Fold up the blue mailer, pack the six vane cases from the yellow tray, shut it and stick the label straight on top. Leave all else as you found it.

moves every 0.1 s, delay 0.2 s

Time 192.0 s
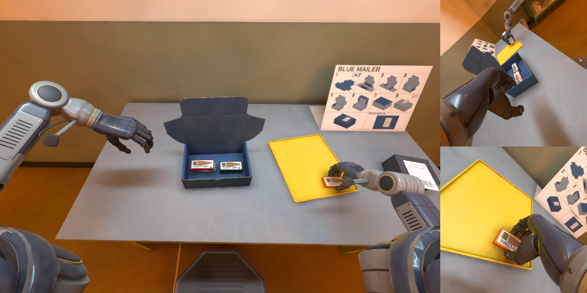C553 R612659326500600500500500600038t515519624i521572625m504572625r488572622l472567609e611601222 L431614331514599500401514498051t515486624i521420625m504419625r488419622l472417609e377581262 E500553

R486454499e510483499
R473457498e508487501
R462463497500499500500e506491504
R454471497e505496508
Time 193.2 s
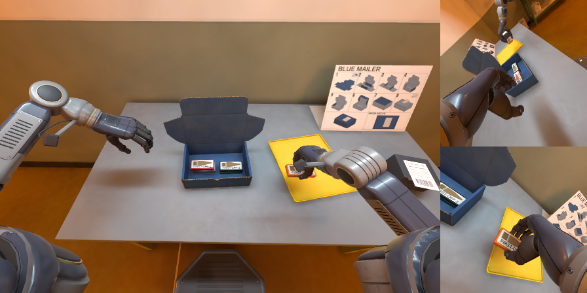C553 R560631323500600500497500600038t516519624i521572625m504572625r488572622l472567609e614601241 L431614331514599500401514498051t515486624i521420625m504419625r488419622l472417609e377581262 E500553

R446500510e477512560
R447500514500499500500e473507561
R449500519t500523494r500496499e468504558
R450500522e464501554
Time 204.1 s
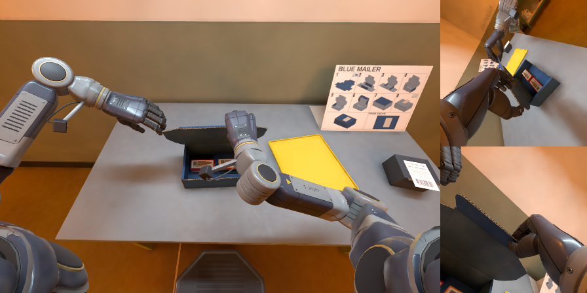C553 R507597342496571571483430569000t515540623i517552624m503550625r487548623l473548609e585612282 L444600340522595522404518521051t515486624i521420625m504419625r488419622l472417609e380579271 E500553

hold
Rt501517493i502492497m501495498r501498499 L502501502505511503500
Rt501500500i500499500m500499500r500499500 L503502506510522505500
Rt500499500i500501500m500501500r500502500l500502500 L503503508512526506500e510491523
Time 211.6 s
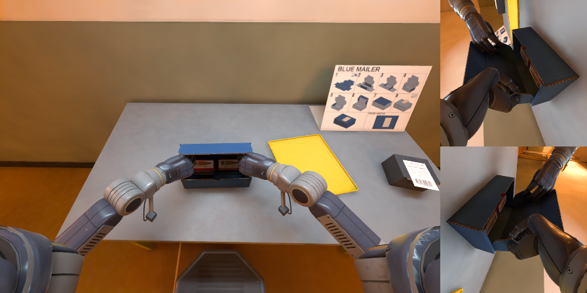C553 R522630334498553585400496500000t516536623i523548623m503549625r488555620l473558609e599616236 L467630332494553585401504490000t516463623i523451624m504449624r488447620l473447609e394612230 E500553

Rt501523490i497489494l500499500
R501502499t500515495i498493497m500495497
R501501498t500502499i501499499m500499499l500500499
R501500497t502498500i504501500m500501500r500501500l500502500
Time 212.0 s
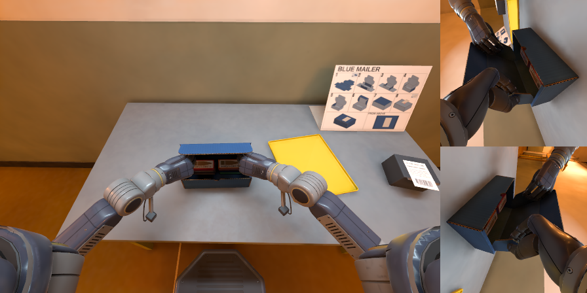C553 R522630334498553585400496500000t514536623i517548623m504549625r488555620l473558609e599616236 L467630332494553585401504490000t515463623i519451624m504449624r488447620l473447609e393611230 E500553

R501501495500500499500t501497500i502502500m500502500r500503500l500504500 Li500514494
R501501489497500499500t501498500i501504500m500504500r500505500l500505501
R503500478491498498500t501496500i502509501m500509500r500507500l500507500e516485501
R506500470485498497500t501486500i501517502m500518501r500510501l500510500e521480505
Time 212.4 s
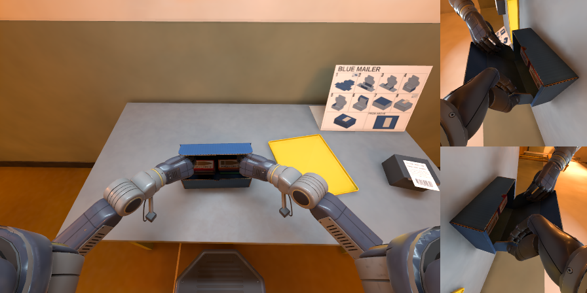C553 R523630332499555584400497500005t515531624i522550623m504551625r488558620l473562609e600616234 L467630332494553585401505490000t515463623i521451624m504449624r488447620l473447609e393611230 E500553

R512502470480502496500t501478500i500524502m500525501r500521501l499518500
R516502475477506495500t500475500i499528501m500527500r500526501l500521500
R520502484476510493500t500478501i499530500m500526500r500524502l499522497
R523501491476513492500t500477499i499527500m500527500r500524500l501519495
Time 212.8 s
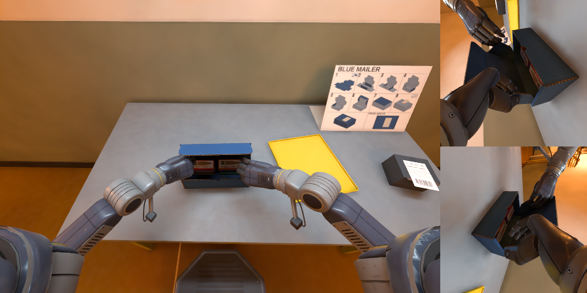C553 R528632319504575566400503503050t516511624i522576626m504577626r488579622l472581610e606610237 L467630332494553585401505490000t516463623i521451624m504449624r488447620l473447609e393611230 E500553

R524499494476515492500i499518499m500521499r500517500l500513495
R522492498477517494500t500491498r500511499l500509496
R518478506480519497500i500504499m500505499r500506499l499506497
R514464512483522499500e504477554 Lt501478491i498514493
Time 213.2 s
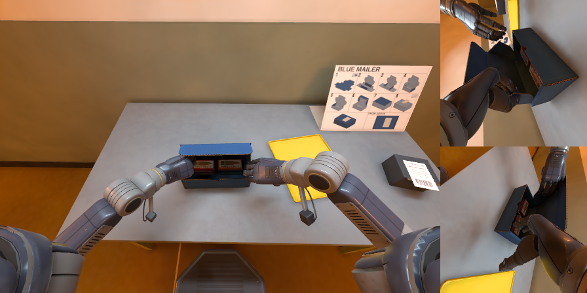C553 R538632315524592532404517521096t516489623i521601626m504605625r488603622l472601604e606609252 L467630332494553585401505490000t516463623i521451624m504449624r488447620l473447609e393611230 E500553

R511455516484524501500i500504499e504468555
R507452518486524502500e501464551
R503452517488525503500e504455542
R495457515492526504500e503457534
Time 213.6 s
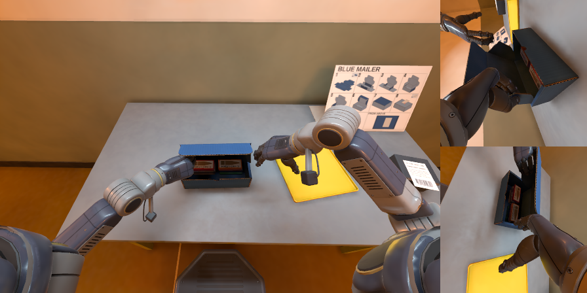C553 R543614320528596500415525547096t516488623i521605624m504607625r488606621l472604602e607597275 L467630332494553585401505490000t516463624i521451624m504449624r488447620l473447609e393611230 E500553

R481466512498526506500e494471529
R468477507504526507500e487485526
R458487504509526507500e481492526
R451493501512525507500e474493530
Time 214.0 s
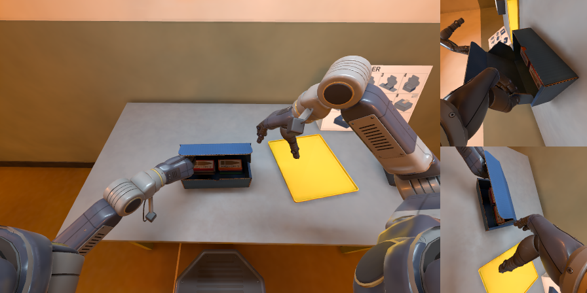C553 R535598325516598486437521575096t515488623i521604625m504607625r488606621l472605602e605583288 L467630331494553585401504490000t515463624i521451624m504449624r488447620l473447609e393611230 E500553

R449495500514524508500e467491533
R449496500514523508500e459489535
R450499499513522507500e455477536
R457506499511519506500e460467530
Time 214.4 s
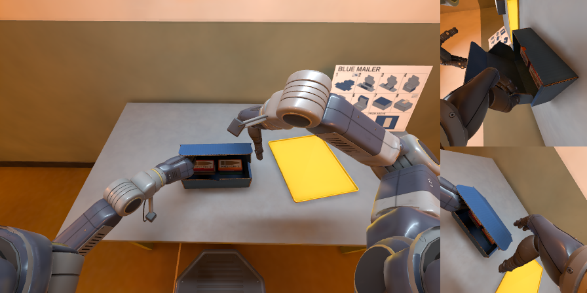C553 R513596327503600502468499595096t515488623i521604625m504607625r488607621l472605602e591579303 L467630332494553585401504490000t515463624i521451624m504449624r488447620l473447609e394611230 E500553

R470518499507512504500e471482517 Li498515492m500504498
R482528499503506503500e483502506
R491532499e493512500
R495532499e497514498
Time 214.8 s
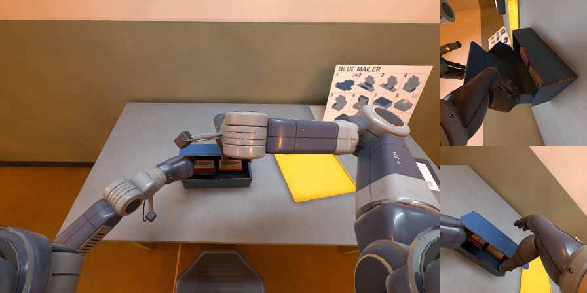C553 R498603327499599514488486598096t515488623i521604625m504607625r488607621l472605602e578571311 L467630331494553585401505490000t515463624i521452624m504449624r488447620l473447609e394611230 E500553

R494532499500500500500
R495527499
R497514498
hold
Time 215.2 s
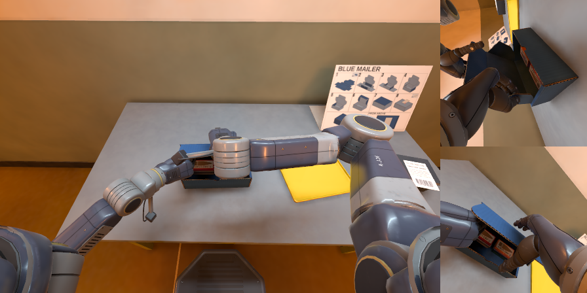C553 R495617327499599514488486598096t515488623i521604625m504607625r488607621l472605602e576577310 L467630331494553585401505490000t515463624i521452624m504449624r488447620l473447609e394611230 E500553

hold
hold
L501499499t501482493i498512494m501503499
L500499498500501501500t500493498i499505498m500501500e492492505
R501500499 L500500497500502501500t500501500i499499500m500499500r500499500l500499500e487487508
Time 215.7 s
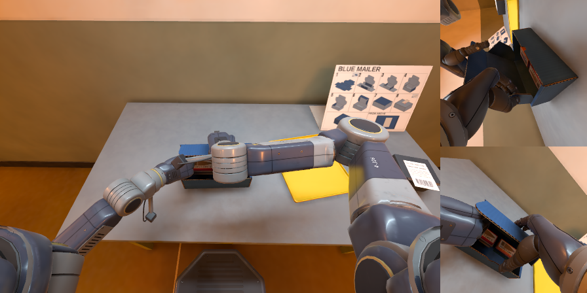C553 R495617327498599514488486598096t515488623i521606624m504607625r488607621l472605602e575578310 L467630331494553585401505490000t516464624i522452624m504449624r488447620l473447609e394611230 E500553

L501500494499503501500t500501500i498497500m499498500r500498500l500498500e487486508
R501500499 L500500482493503501500t500502500i500496500m500496500r500496500l500496500
L498500470485503502500t501503499i500495500m500495500r500495500l500495500
Ri500501499 L492501468479499503500t500510499i500485501m500487500r500488501l500486500
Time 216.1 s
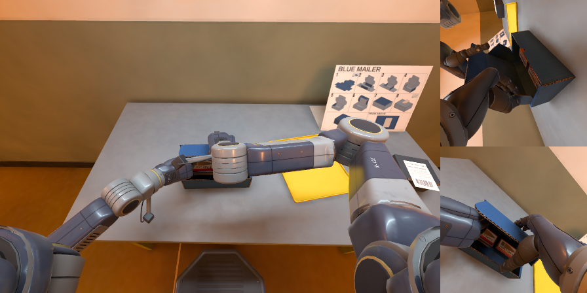C553 R495618327498599514488486598096t515488623i521605624m504607625r488607621l472605602e576578310 L467631328496557582400503494004t515467624i522450624m503447624r488445620l473445609e388605232 E500553

L486501473477494504500t500518500i500477501m500479501r500482501l499481500
L481502481476490505500t500520500i500475501m500477501r499479501l499483501
R501501498 L477502489475487506500t500512501i499483501l500484500
R501504494 L473501496475485505500i499491500m500492500r499491500
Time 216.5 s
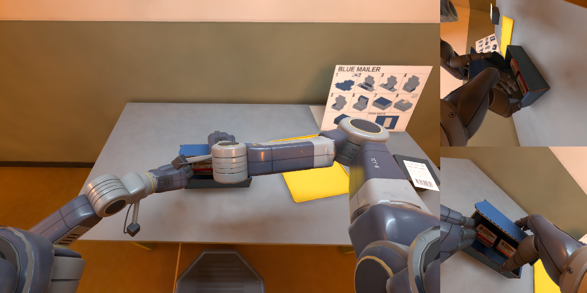C553 R495618327498599514488486598096t515488623i521605624m504607625r488607621l472605602e576578310 L461633315488580558401494487041t515483624i522427625m503427625r488427621l472426609e382598236 E500553

R501508490 L471498505478484502500e498497523
R501510487i501502499 L470492522485485493500r500498500e502504510
R501510487 L471487538493486485500
R501511487 L473487547497488484500
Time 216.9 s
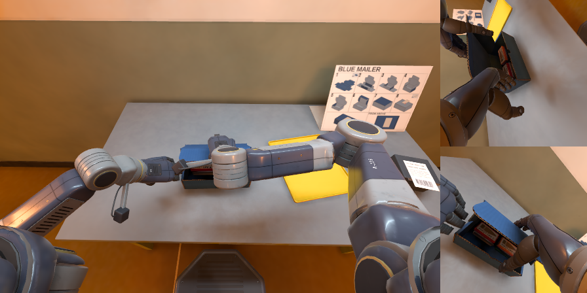C553 R495620324498599514488486598096t515488623i521605624m504607625r488607621l472605602e575580310 L448632317479594526406488469054t515488625i521418625m503419625r487418621l473416609e381596244 E500553

R501511488i500502499 L478490550496491485500
R501512489 L489497553492496490500
R501512490e498504499 L501504554488501495500e506482564
R501512491 L510508551486506499500e514477572
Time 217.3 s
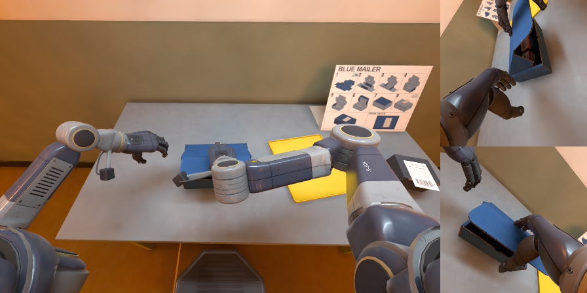C553 R495625319498599514488486598096t515488623i521606624m504607625r488607621l472605602e574583309 L439628339497599516410504457055t515488625i521418625m503419625r487418621l473416609e383596256 E500553

R501511491m500499501 L515510548486509502500e525477572
R501510492i500501499m500498501 L517510542487509503500e534480565
R501510493 L517510535489507502500e538483555
R501509494i500500499 L516510531490506502500e543484549
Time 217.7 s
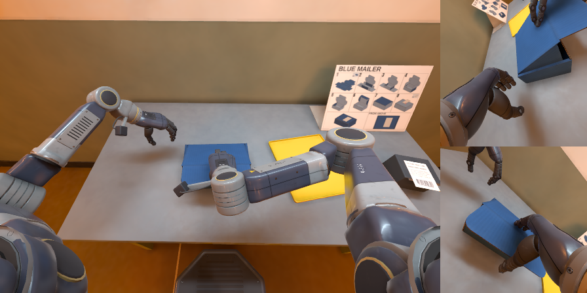C553 R495630316498599514488486598096t515488623i521606624m504608625r488607621l472605602e573585308 L445633359498600493406496468055t515488625i521418625m503419625r487418621l473416609e393587286 E500553

R501510494 L524511527491507501500e551487545
R501512494i500501499 L538514522493507500500e559491540
R501510495m500497500 L548517512496506499500e553497528
Ri500503498 L552516502499505498500
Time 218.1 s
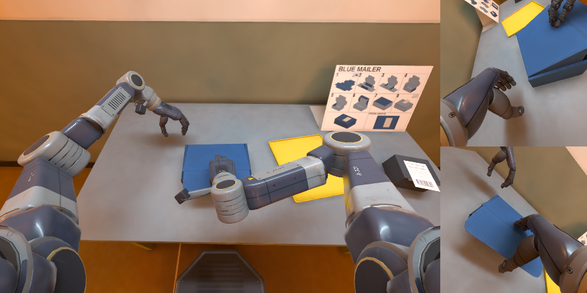C553 R496635314499599514488486598096t515488623i521605624m504607625r488607621l472605602e573587307 L456638371496598479403491479055t515488625i521418625m503419625r487418621l473416609e414581305 E500553

L552516496501504497500
Ri501504498 L552515494501503497500
Ri501505498 L549514492501503497500
Ri501505497 L544513489501503497500
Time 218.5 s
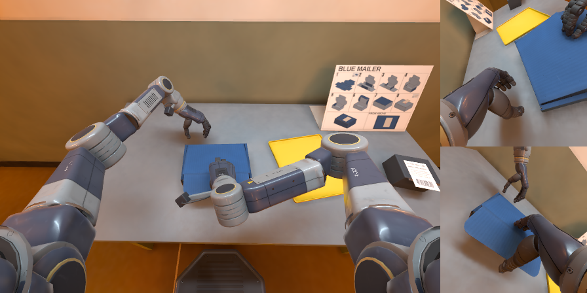C553 R495636313499599514488486598096t515488623i521605624m504606625r488607621l472605602e572588307 L479645371498598478401495486055t515488625i521418625m503419625r487418621l473416609e430584310 E500553

L532509484e505508498
R500500499i500501499m499498501 L519504479
Ri499500500 L508501482
hold
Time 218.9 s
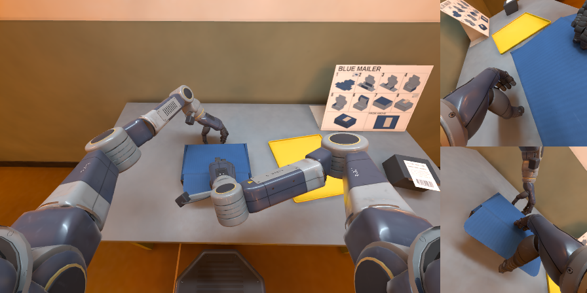C553 R495636313498599514488486598096t515488623i521606624m504606625r488607621l472605602e572588307 L493650365500598479401497489055t515488625i521418625m503419625r487418621l473416609e431588309 E500553

hold
hold
hold
L500499498
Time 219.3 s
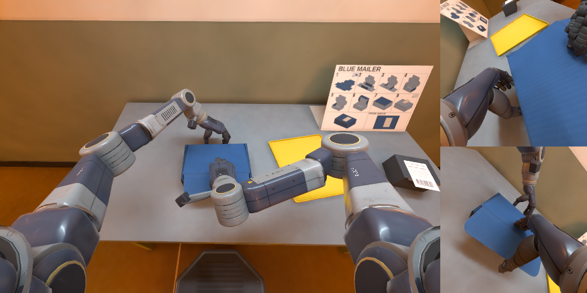C553 R495636313498599514488486598096t515488623i521605624m504606626r488607621l472605602e572588307 L494650363500598479401498488054t515488625i521418625m503419625r487418621l473416609e430589308 E500553

hold
Rm500499500 Lt501501499
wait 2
Lt501501500
R499503501506501501500m500499500 L500499499
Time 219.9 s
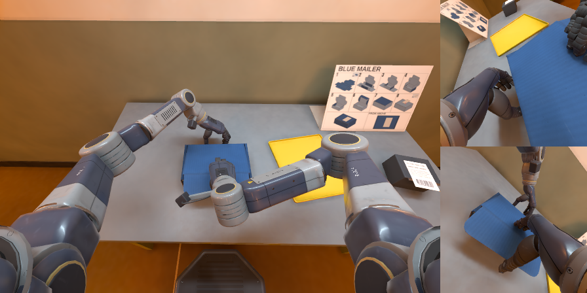C553 R495636313498599514488486598096t515488623i521605624m504606625r488607621l472605602e572588307 L494650363500598479401498488055t514488624i521418625m503419625r487418621l473416609e430589308 E500553

R498507504516501502500 L499499500
R498506509519500502500 L498499500
R498499513514500502500e495495503 L499499500
R499495517509500501500m501501500
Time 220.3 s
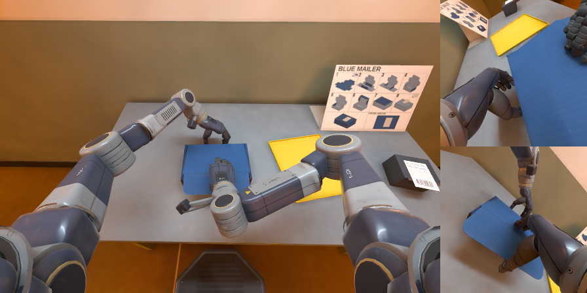C553 R495638316496595532489468594096t515488623i521605624m504605625r488607621l472605602e569589308 L494650364500598479401498488055t515489624i521418625m503419625r487418621l473416609e430589308 E500553

R500494519506500500500
R500495520504500500500t500503501i501501500m500501500 Lt501499500
R500496521500500500500t499505502 Lt502499501
R500498522497500500500t499506502e510490501
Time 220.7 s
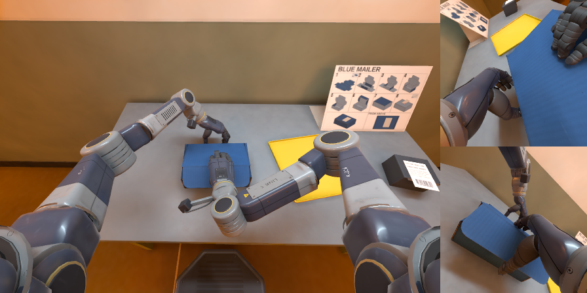C553 R494636324495591541489458590096t516484621i521606624m504606625r488607621l472605602e570586309 L494650364500598479401498488055t514489624i521418625m503419625r487418621l473416609e431589309 E500553

R500500523494500500500t499508502e510489501
R500503523491501499500t500509503e509490501
R500504523489501499500t500508503e508492500 Lt503499500
R500503517491500499500t500507502e507493500
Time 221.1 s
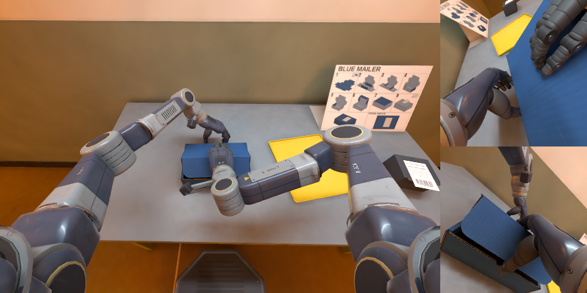C553 R494636334496594534489466593096t515486622i521607624m504607625r488607621l472605602e574582309 L494650364500598479401498488055t514489625i521418625m503419625r487418621l473416609e431589309 E500553

R500501508495500500500t500507502i500498501 Li501500500
R500500502 Lt504499500
Rm500499501 Li501500500
Ri499498501 Li501500501
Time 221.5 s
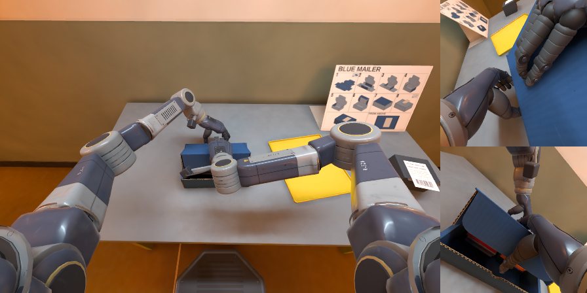C553 R494637338497597526489474596096t514489623i521607624m504607625r488607621l472605602e575580309 L494650364500598479401498488055t514489624i521418625m503419625r487418621l473416609e431589308 E500553

R500499498t501503501i500499500m500497500r500491500l501494503
R500497496t501515503i499493502m500495500r500494500l500496502
R500495495t502530504i499485504m500491501
R500495494t501532503i499483504m500491501r500498501
R500495494500500500500t500523501i500480504m500488500r500495501 Li499500499
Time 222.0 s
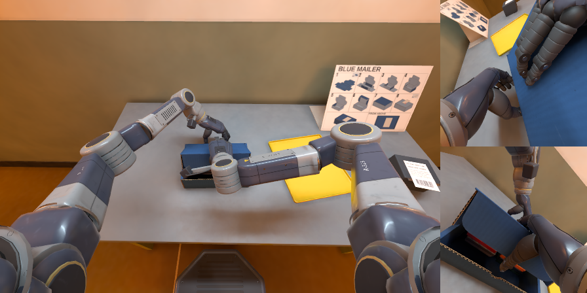C553 R494636337497597526489474596094t515496625i521605624m504605625r488601621l472600604e575580309 L494650364500598479401498488055t515488624i522418626m503419625r487418621l473416609e430589308 E500553

R501496493501500500500t500514499i500482503m500490500l500498501 Lt498500500
R501496493502500500500t500511498i500483503m500492500l500497502
R500495494502500500500t500511497i500484501m500494500r500497500l501496502
R500495494503500500500t500511496i500484499m500497499r500497500l501496502
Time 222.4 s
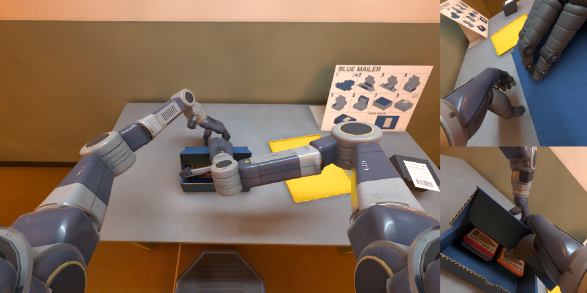C553 R494634335497596527489472595059t515520627i521593628m504593626r488596622l472600605e575580309 L494650364500598479401498488054t517488624i521418625m503419625r487418621l473416609e430589308 E500553

R500495494503500500500t501518493i500478495m500485498l501490503
R500495494503500501500t500507497i500487497m500489499l500484503
R501495494504500501500t500500499i500495498m500493500
R501497494504500501500t499493501i499501500m500501501e499498501
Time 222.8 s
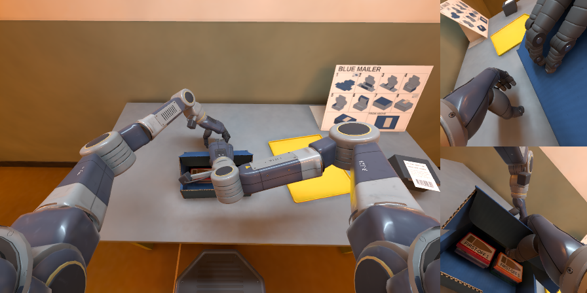C553 R494632333497595532489468594035t515529623i522578626m504582625r488594622l473591608e574581309 L494650364500598479401498488054t515488624i521418625m503419625r487418621l473416609e430589308 E500553

R500500495t499494501i500504500m500503501r500501500
R500505495t500496500i500505500m500503500
R500511496499500500500t501492500i500503500m500499500r500487499l500502500
R500514498495500499500t501485500i500507500m500505500r500493499l500508500
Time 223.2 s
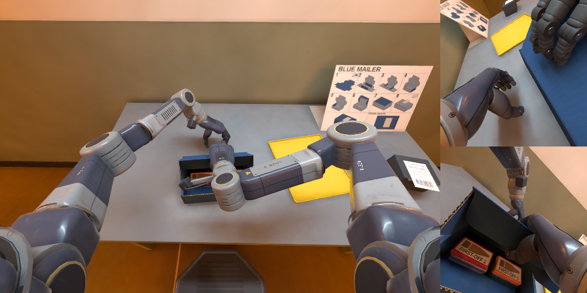C553 R494632331496593536489464593044t514520624i521578625m504581626r488594622l472581609e573581309 L494650364500598479401498488054t515488624i521418625m503419625r487418621l473416609e430589308 E500553

R500514500493500499500t501485500i500507500
R500509501495500500500t501489500i500505500m500505500
R500498501501500500500
hold
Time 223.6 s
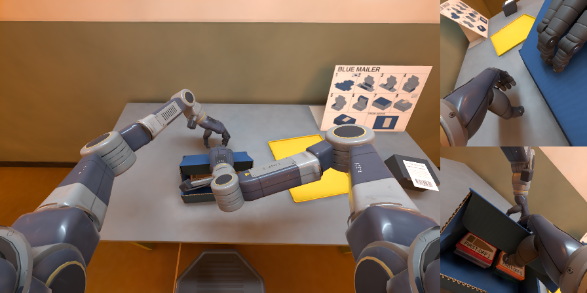C553 R494636331496595531489469594069t515504624i521588625m504588625r488587621l472588609e574583309 L494650364500598479401498488054t515488624i521418625m503419625r487418621l473416609e431589309 E500553

Rt500502500i500498500m500499500
R500500499t500504500m500499500
Rt500506500
R501502499499500500500t499506501i500498500
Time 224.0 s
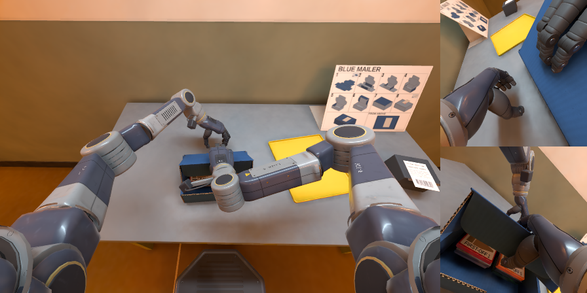C553 R494635331496595532489468594072t516500624i521588625m504588625r488587621l472589609e574583309 L494650364500598479401498488054t515488624i521418625m503419625r487418621l473416609e431589308 E500553

R502508500494500500500t499506501
R503512500491500499500t499506501m500498500
R503512500t499506500i500496500
hold
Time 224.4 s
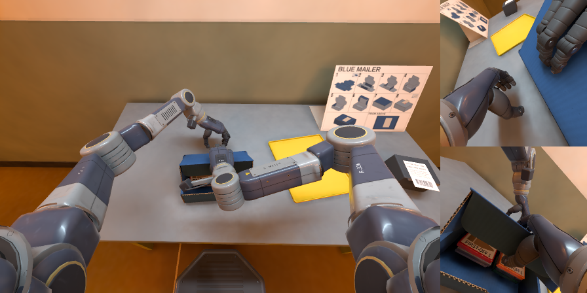C553 R494636331496596528489472595070t515505624i521590625m504590625r488588621l472589609e575583309 L494650364500598479401498488054t515488624i521418625m503419625r487418621l473416609e431589309 E500553

R502511501495501500500i500492501m500494501r499498501
Rt499503500m500493501
Ri499491501m500492501r500497501
Ri499490501m500491500 Lt500502500i500499500m501498500r500498500l500498500
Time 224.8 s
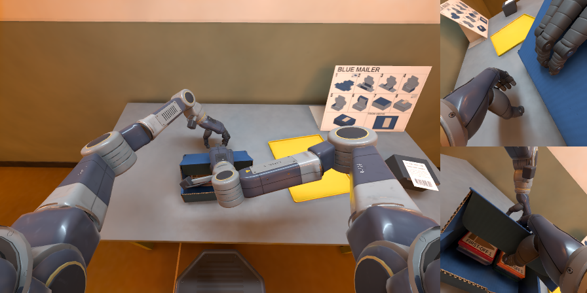C553 R494636331497596528489472595068t515508624i521591625m504591625r487589621l472589609e575583309 L494650364500598479401498488054t515488624i521418625m503419625r487418621l473416609e431589309 E500553

Ri499489501 L488490499504500499500t500510500i500490500m501490500r500490500l500490498
Ri500489501m501490500r500496500 L472477498509501497500t500515500i500486500m500485500r500486500l500487497
Ri500488500 L462469496511501495500m500488500
Ri500488500m501490500 L461467494511501494500e454501477
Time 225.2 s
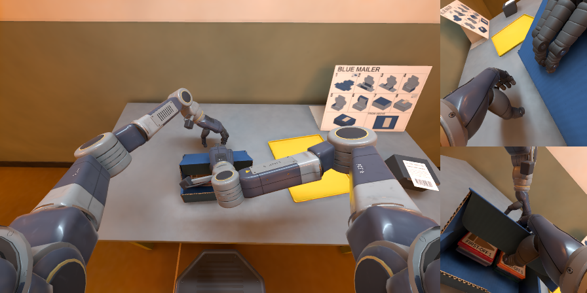C553 R494636331496596529489471595067t515508624i521590625m504589625r488588622l472589609e574583309 L488645364502599486401501489072t515496625i521409625m504410625r487409622l473407608e422590306 E500553

Ri500487500m500489500 L464466491509501494500e459499476
L467465488506501493500e465500476
Ri499487500m500489500 L470465484503500492500e471502476
Rt499502500i499486500m500488500 L471465480501500492500e474501476
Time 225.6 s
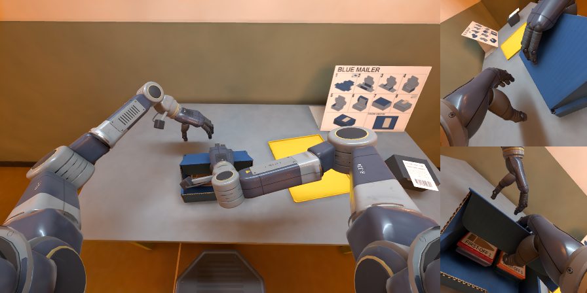C553 R494636332496596529489471595066t515508624i521589625m504589625r488587622l472589609e575583309 L472630361512599500401512491084t515503624i521404625m504404625r487403621l473403606e403590296 E500553

L477469473500500491500
Ri500485500r500497500 L484476466500500491500
Rm501488500 L497490461500501492500
Rt500501501i500485500m501487500r500497500 L510505458500501493500e494524465
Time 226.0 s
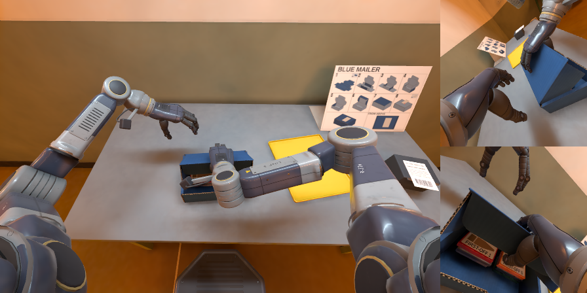C553 R494636332496596529489471595065t515508624i521588625m504588625r487587622l472589609e575583309 L462617349525597503404525491084t515503624i521404625m504404625r487403621l473403606e393593282 E500553

Ri500484500 L515514461500500495500e498524467
Rm500487500 L514516466499500496500e502522470
Ri499484500 L510515475
Rt500503500m500487499 L505512484500500499500
